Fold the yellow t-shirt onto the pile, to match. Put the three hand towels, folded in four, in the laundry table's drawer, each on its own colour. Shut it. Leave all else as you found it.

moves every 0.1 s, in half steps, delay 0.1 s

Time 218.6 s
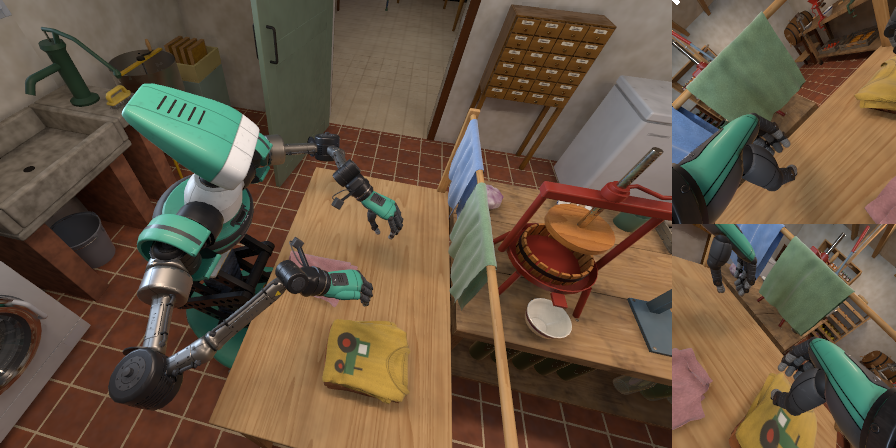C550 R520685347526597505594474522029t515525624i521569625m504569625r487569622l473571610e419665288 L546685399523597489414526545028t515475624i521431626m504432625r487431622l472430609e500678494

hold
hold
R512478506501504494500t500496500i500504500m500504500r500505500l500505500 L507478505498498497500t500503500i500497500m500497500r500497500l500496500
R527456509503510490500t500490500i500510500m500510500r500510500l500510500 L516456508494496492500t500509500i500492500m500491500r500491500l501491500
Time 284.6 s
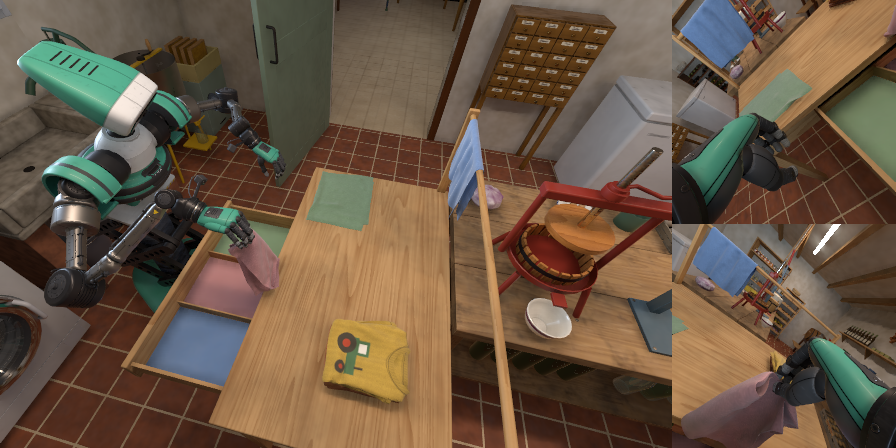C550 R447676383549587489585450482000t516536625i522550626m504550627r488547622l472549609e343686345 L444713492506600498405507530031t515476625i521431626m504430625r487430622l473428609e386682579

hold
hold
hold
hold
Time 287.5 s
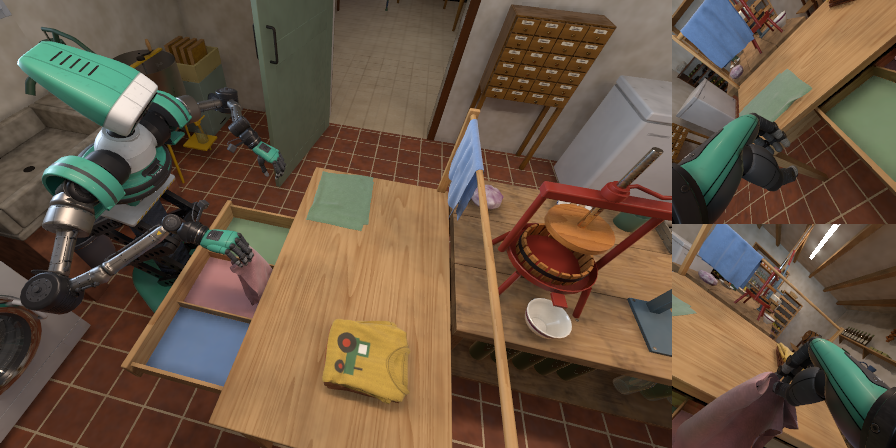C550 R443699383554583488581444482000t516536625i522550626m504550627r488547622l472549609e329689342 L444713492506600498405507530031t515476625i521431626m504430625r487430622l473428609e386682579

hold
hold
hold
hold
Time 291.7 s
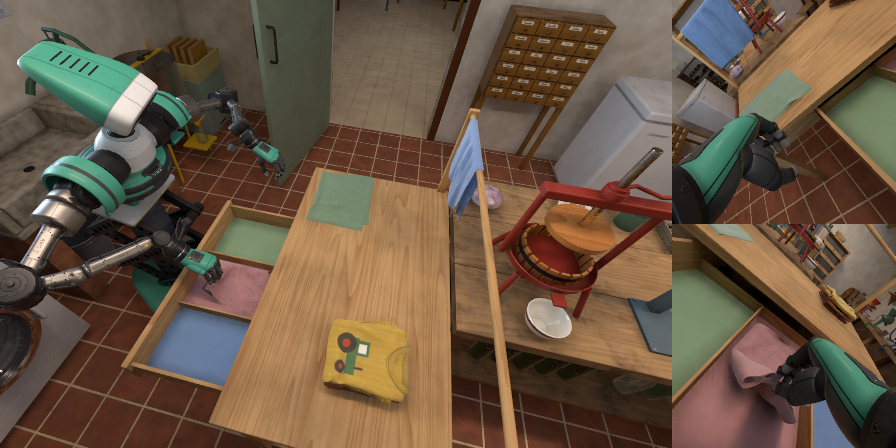C550 R406742392514599497597486479000t516536625i522550626m504550627r488547622l472549609e314680340 L444713492506600498405507530031t515476625i521431626m504430625r487430622l473428609e386682579

R477526503504500517500
R478526505502500516500
R478524505503500513500
R480524503503500513500
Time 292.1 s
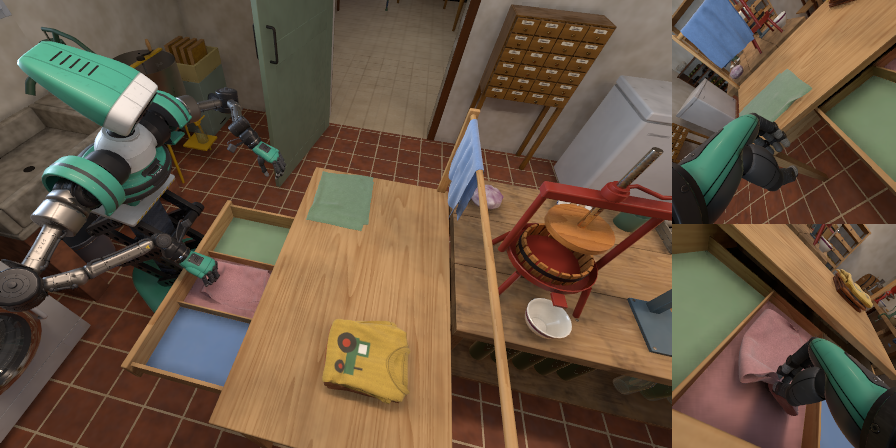C550 R401748393503600499598497479000t516536625i522550626m504550627r488547622l472549609e314681340 L444713492506600498405507530031t515476625i521431626m504430625r487430622l473428609e386682579

R480522503503500513500
R481522505503500513500
R483520504503500513500
R487516503503500513500
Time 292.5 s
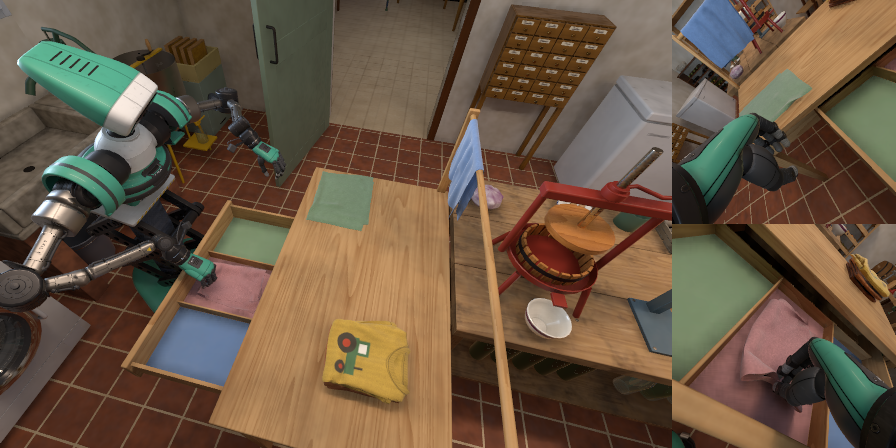C550 R397753393494600502597507479000t516536625i522550626m504550627r488547622l472549609e314682341 L444713492506600498405507530031t515476625i521431626m504430625r487430622l473428609e386682579

R491512502503500513500
hold
hold
hold
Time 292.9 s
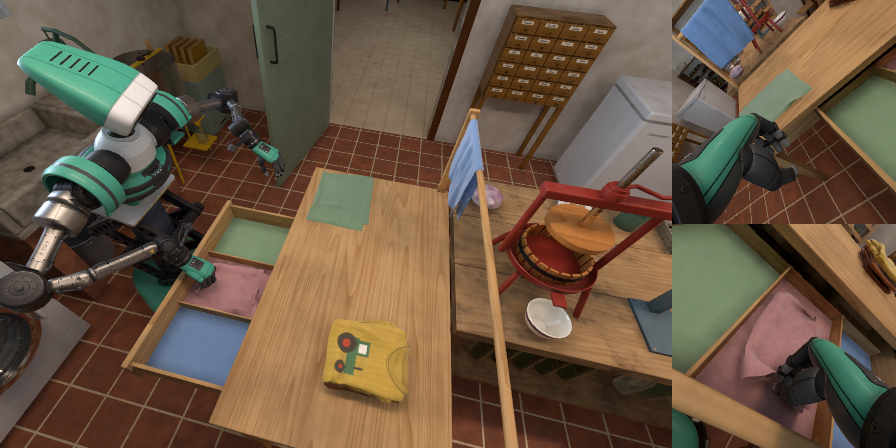C550 R395755394487599503597514479000t516536625i522550626m504550627r488547622l472549609e315684341 L444713492506600498405507530031t515476625i521431626m504430625r487430622l473428609e386682579

R500504500
R500512500
R500516500
R500512500
R500510500
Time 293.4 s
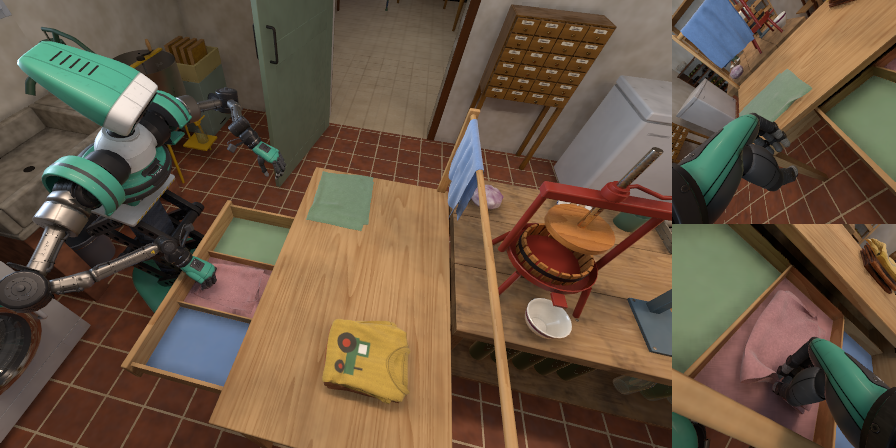C550 R395756394487599503597513479000t516536625i522550626m504550627r488547622l472549609e315685341 L444713492506600498405507530031t515476625i521431626m504430625r487430622l473428609e386682579

hold
hold
hold
R503506500502500503500t501518493i498491496m500494496r500501500l500502500
R507506499501500504500t500508497i499502500m500503499r499507500l499507500
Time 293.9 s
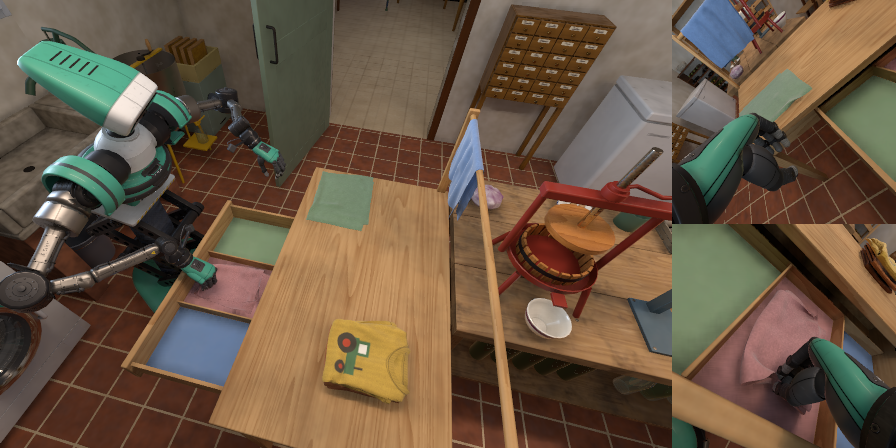C550 R395757394487599503597513479000t516536625i522550626m504550627r488547622l472549609e315686341 L444713492506600498405507530031t515476625i521431626m504430625r487430622l473428609e386682579

R512504498501500504500t499495499i499513500m500514500r500517500l499518501e514508502
R513500497501500504500t499491500i499516500m500515499r500518500l500520500
R513488497501496504500t500488500i499516499m500515499l502509499
R512476498501494504500t500493500i499512499m500511499r500506500l501506499
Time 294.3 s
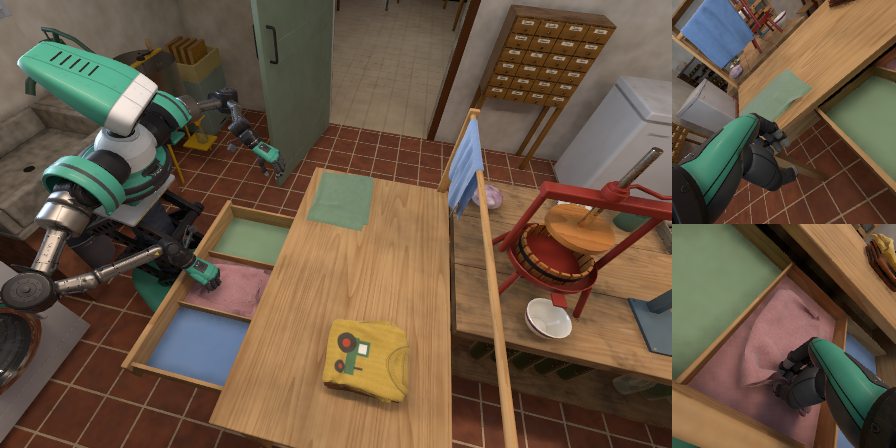C550 R397757393484599504596517479012t515533624i521559625m504561626r487562622l471564610e318687341 L444713492506600498405507530031t515476625i521431626m504430625r487430622l473428609e386683579

R512462498501494504500i500505500m500504500l500502500
R513452497501492504500i500500501m500499500
R519444498501486504500i500497500
R523442500500480503500i500497500
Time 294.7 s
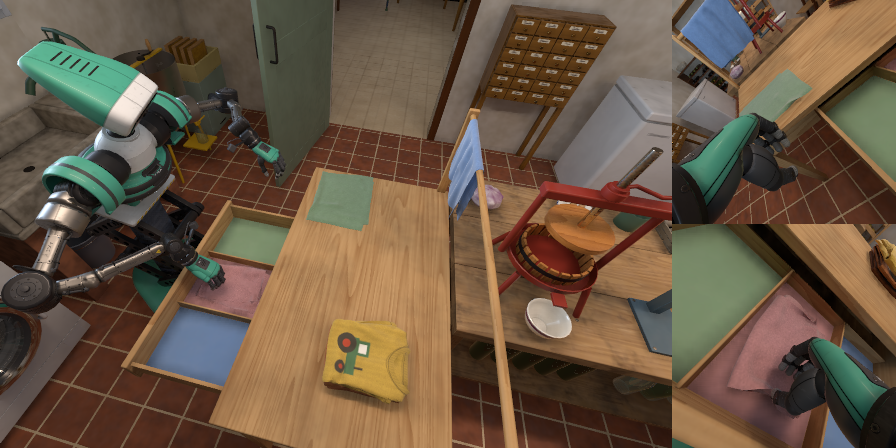C550 R399752393481598504597520483029t515526624i521570625m504570625r487567622l472569609e319686341 L444713492507600498405507530031t515476625i521431626m504430625r487430622l473428609e386682579

R528436506500478500500
R532432508500476500500
R533432509500476500500
R533436509500476500500
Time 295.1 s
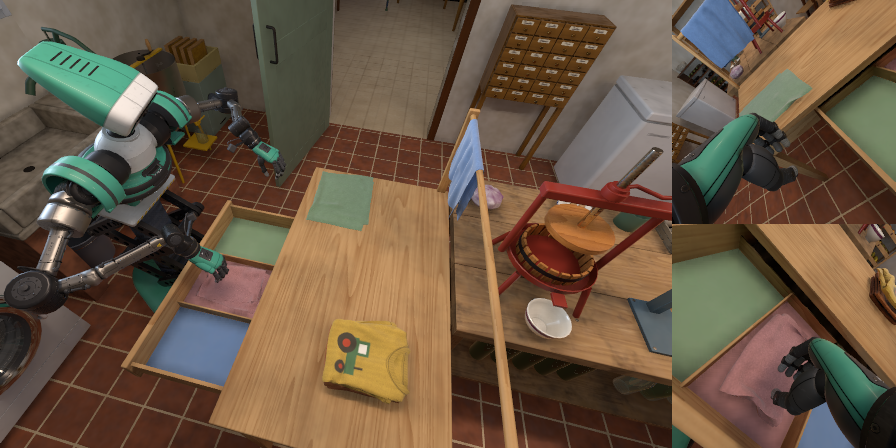C550 R405737393479598500598521498027t515526624i521567625m504568625r487567622l472570609e323686341 L444713492507600498405507530031t515476625i521431626m504430625r487430622l473428609e386682579

R527448509500478500500
R522460508502478499500
R512476506
R506490501500494500500
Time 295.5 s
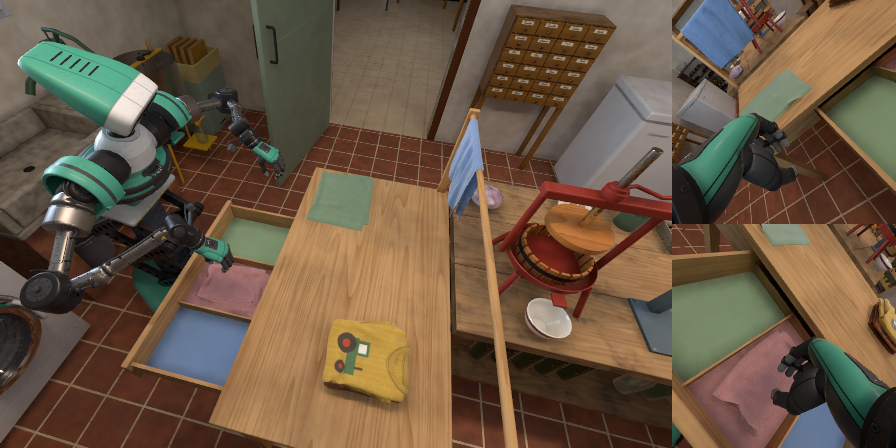C550 R411727395480598497597521515027t515526624i521567625m504568625r487567622l472570609e330688342 L444713492506600498405507530031t515476625i521431626m504430625r487430622l473428609e386682579

hold
hold
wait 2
R497502500
hold
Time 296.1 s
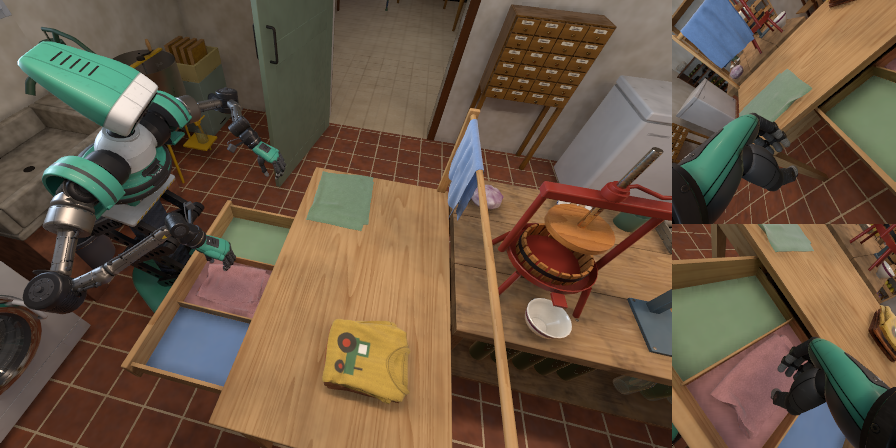C550 R412725395480598496596521517027t515526624i521567625m504568625r487567622l472570609e331689343 L444713492506600498405507530031t515476625i521431626m504430625r487430622l473428609e386682579

hold
hold
R509492511502488499500t500494500i500507500m500506500r500507500l500507500 L513498500500510500500t500504500i500495500m500496500r500495500l500495500
R517486525503474498500t500489500i500512500m500512500r500510500l501511500 L527496499501522502500t500509500i500490500m500490500r500490500l500491500
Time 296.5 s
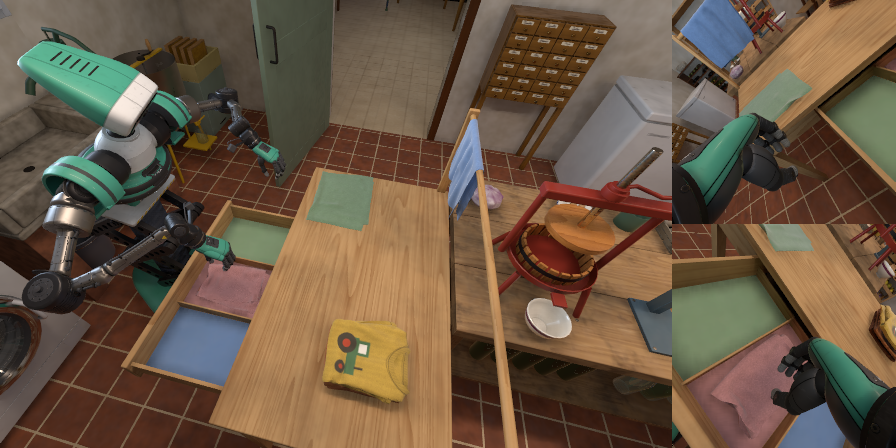C550 R411726395480598496596521517027t515526624i521567625m504568625r487567622l472570609e330689342 L444713492506600498405507530031t515476625i521431626m504430625r487430622l473428609e386682579

R526480536502466496500r500510500l500510500 L537494498501528502500l500491500
R528478539502466496500r500507500l500506500 L542494498501528502500
R531474545503468495500 L546492497501526502500
R533472548503468495500t500499500 L549490497501526502500
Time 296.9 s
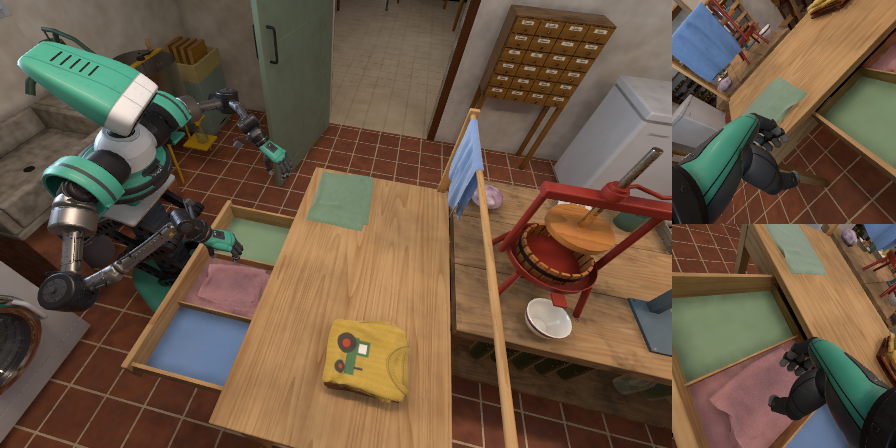C550 R415723400482598494592518534047t515516624i521578625m504579625r487577622l472580610e337692345 L450712492505600498410506544047t515484625i521421626m504421625r487421622l473419609e387683578

R536472551503466495500 L553490496501528502500
R537472552503466495500 L557490498501528502500
R537472555503466498500 L557492498501528502500
R536474558502468496500 L557492498501526502500
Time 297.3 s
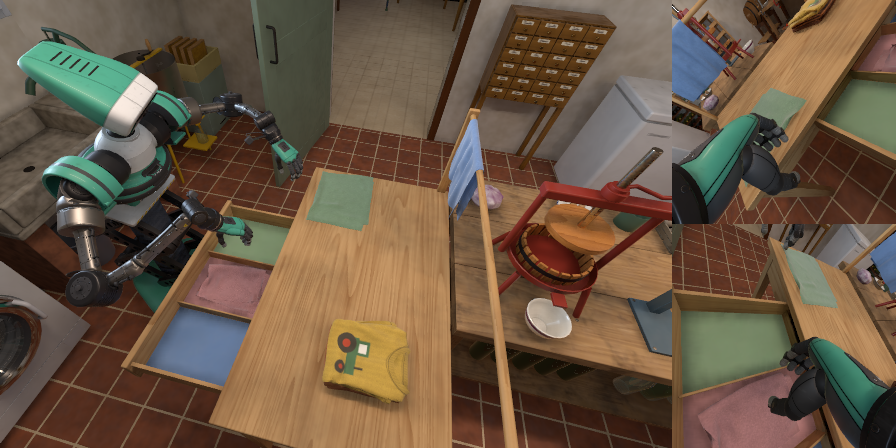C550 R422717410487599493582515555050t515515624i521579625m504580625r487580622l472582610e350696351 L460710491503600499421503561049t515485625i521421626m504420625r487420622l473419609e393684573

R535476559503468495500 L556492496500526500500
R533480561503466495500 L555492495502526499500
R530486560503466495500 L550492496503526500500
R527492560503468495500 L545494495501528502500
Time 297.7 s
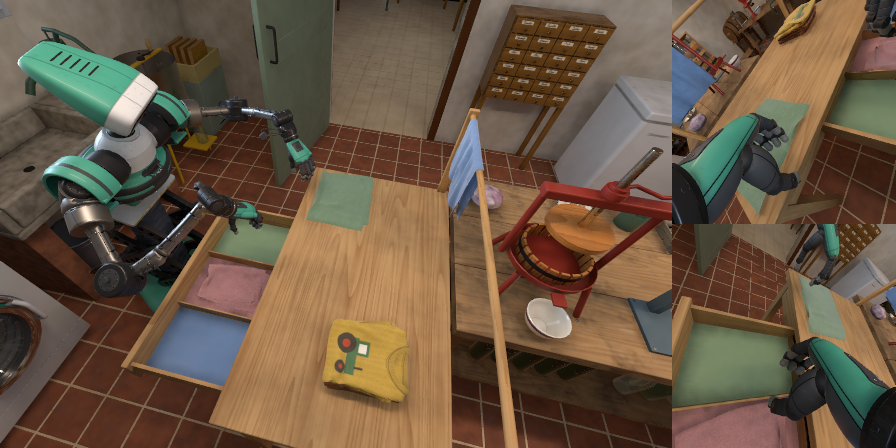C550 R431712424492599492565511576050t515514624i521579625m504580625r487580622l472582610e363696359 L473709490501600499435502576049t515485625i521421626m504420625r487420622l473419609e400686565

R526494564505468496500 L539496494500528500500
R525496570504468499500 L536496494502526499500
R526498577504468499500 L532498495502524499500
R528498583506468498500 L526500494500520500500
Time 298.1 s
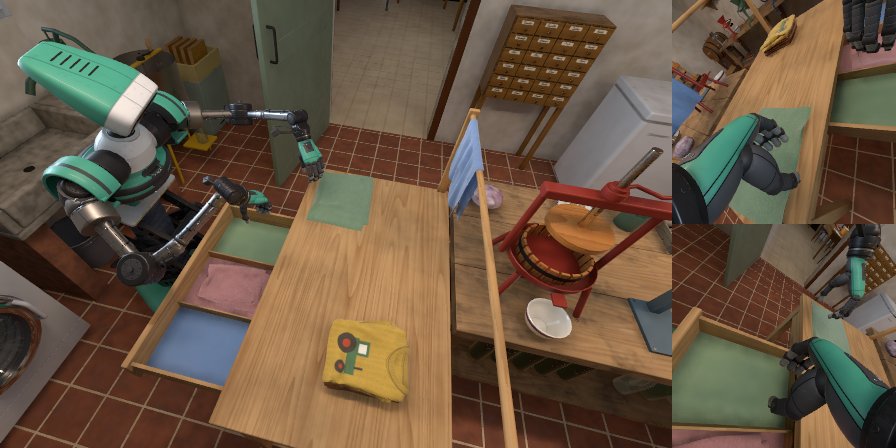C550 R437711437495600493545508589050t515514624i521579625m504580625r487580622l472582610e373696369 L482708489501600500451500587049t515485625i521421626m504420625r487420622l473419609e406685556

R527500586506468498500e547486565 L524502491500518500500
R527498588503468498500 L522504490500518500500
R525500585503468498500 L520506489502520499500
R522500585506468498500 L518506491502520499500
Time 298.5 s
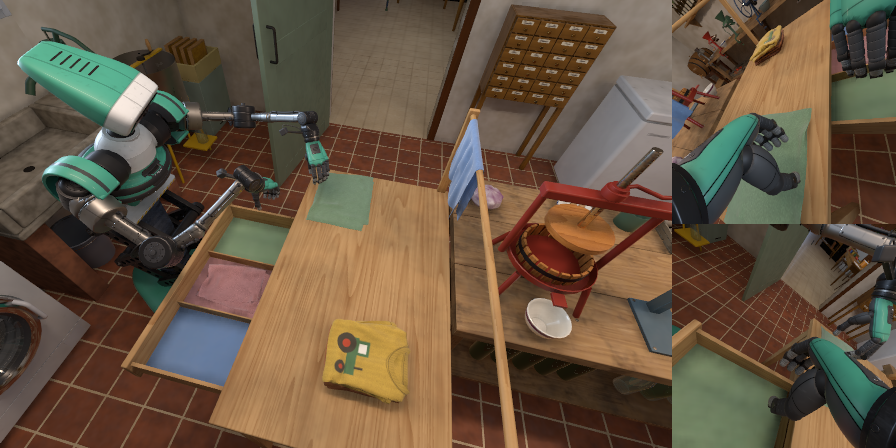C550 R442711452497600495526505596050t515514624i521579625m504580625r487580622l472582610e383693382 L487708488500600500463500593049t515485625i521421626m504420625r487420622l473419609e410683548

R521498578506468498500 L517504489500518500500
R519498569506468498500 L514506489500518500500
R515498554504468499500 L511504491500520500500
R511498540503470498500e516470549 L508502494500518500500
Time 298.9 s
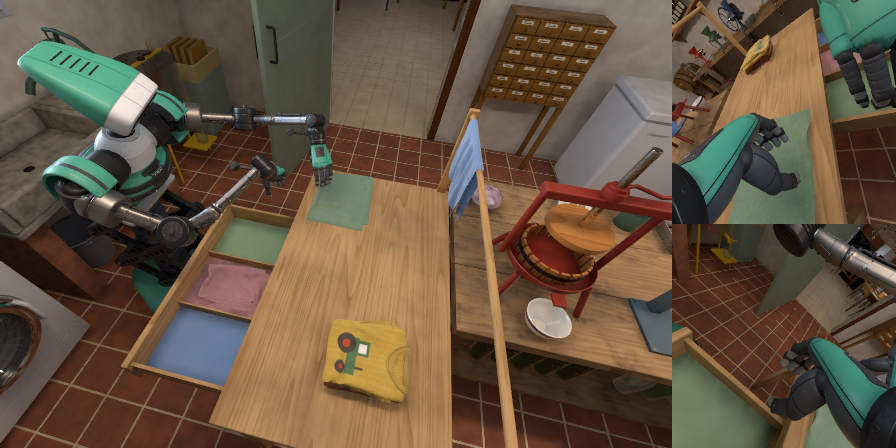C550 R447710469499600498503502600050t515514624i521579625m504580625r487580622l472582610e389689398 L490710485500600500476500597049t515485625i521421626m504420625r487420622l473419609e414681540

R506498523503480498500e510476525 L505500496500512500500
hold
hold
hold
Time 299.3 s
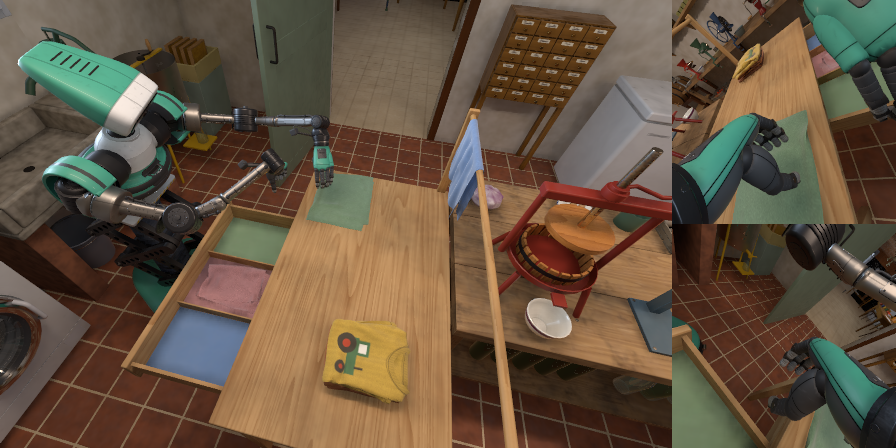C550 R449711476500600500486500599050t515514624i521579625m504580625r487580622l472582610e392685405 L492711484500600500487500599049t515485625i521421626m504420625r487420622l473419609e415679535

hold
hold
B502506496
B505515489
B510527481
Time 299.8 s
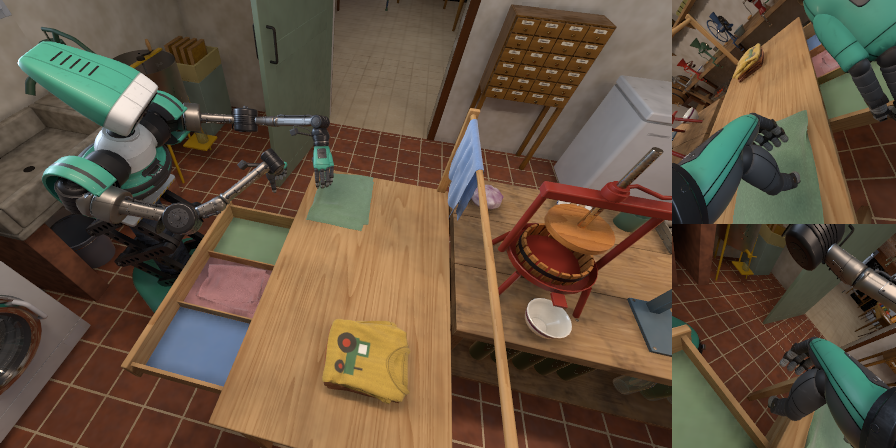C550 R449710476500600500486500599050t515514624i521579625m504580625r487580622l472582610e392685405 L492710484500600500487500599049t515485625i521421626m504420625r487420622l473419609e416679535

B514537474
B518547467
B520554461
B523560457
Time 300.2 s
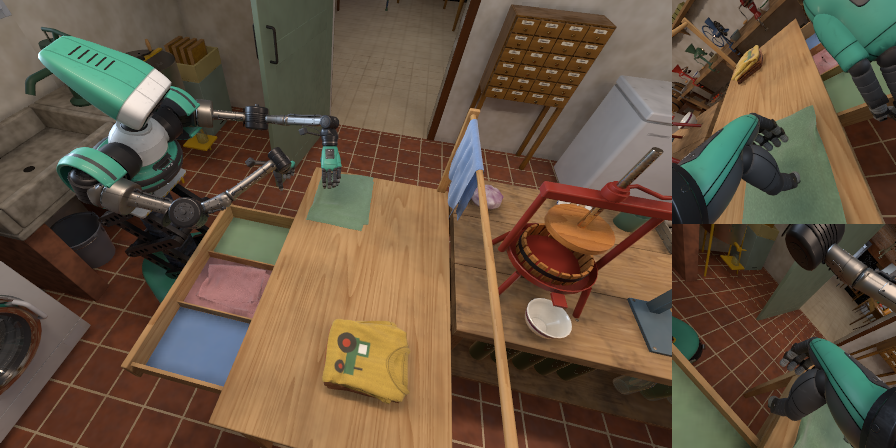C550 R457710479500600500493500600050t515514624i521579625m504580625r487580622l472582610e395685413 L501710484500600500494500600049t515485625i521421626m504420625r487420622l473419609e428679540

B524563454
B525565454
B525564454
B524561456
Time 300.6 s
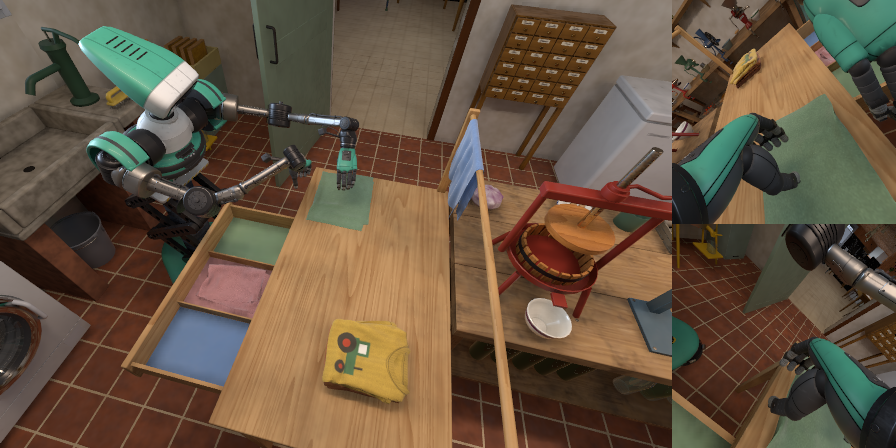C550 R473710484500600500506500600050t515514624i521579625m504580625r487580622l472582610e403685425 L517710483500600500506500600049t515485625i521421626m504420625r487420622l473419609e452679548

B521556460
B518549466
B515540472
B511529479
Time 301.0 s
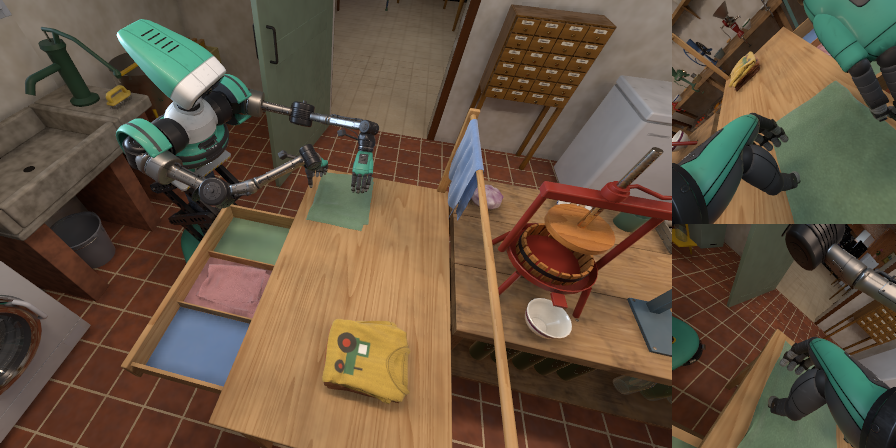C550 R488711486500600500517500598050t515514624i521579625m504580625r487580622l472582610e411685436 L531711480500600500518500598049t515485625i521421626m504420625r487420622l473419609e474679552

B506518487
hold
hold
hold
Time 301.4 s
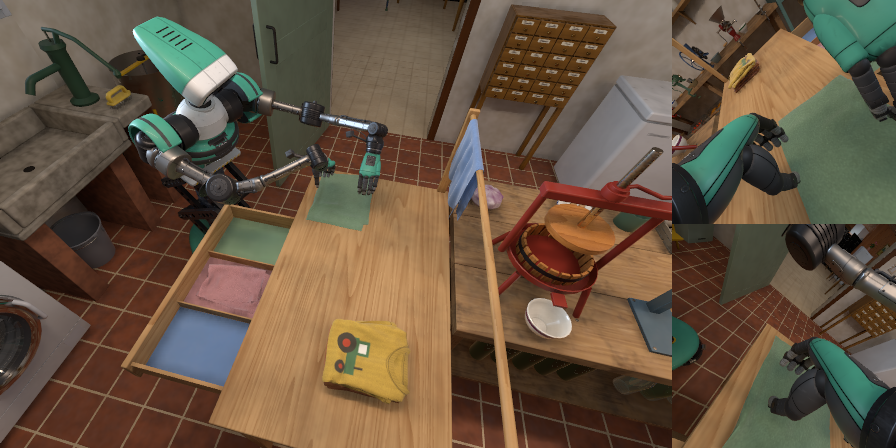C550 R493711486500600500522500598050t515514624i521579625m504580625r487580622l472582610e414685439 L536711479500600500522500598049t515485625i521421626m504420625r487420622l473419609e482679552

hold
hold
hold
hold
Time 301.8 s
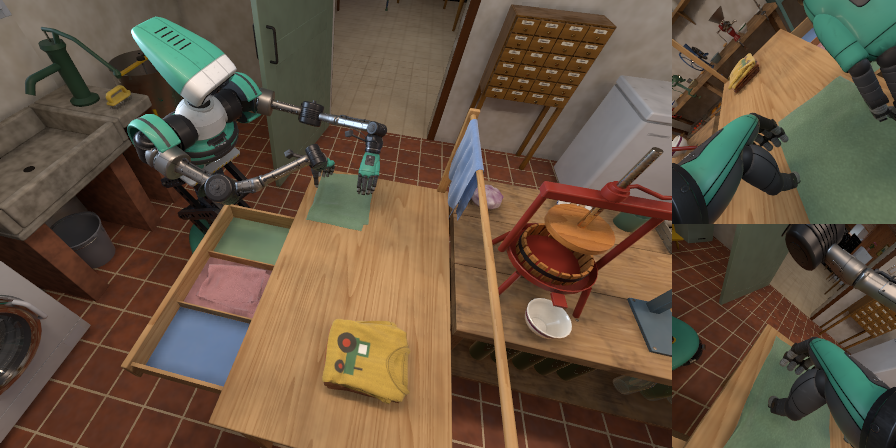C550 R493710486500600500522500598050t515514624i521579625m504580625r487580622l472582610e414685439 L536710478500600500522500598049t515485625i521421626m504420625r487420622l473419609e482679552

hold
hold
hold
R501518502 L500518503
